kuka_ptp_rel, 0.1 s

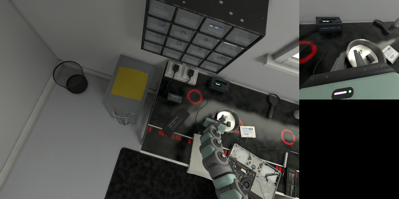R joints -40 -5 20 19 -19 -17 -110, 601 -153 788, 69 -39 -61, -21 -91 35, 36. Torso joints 455. Base. Camera 289 314 1719, 28 -3 -96, 28 -95 12

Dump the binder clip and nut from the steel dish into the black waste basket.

PTP_REL {A1 -0.09, A2 0.06, A3 -0.08, A4 -0.13, A5 -0.25, A6 0.10, A7 0.16}
GRIP(0.0)
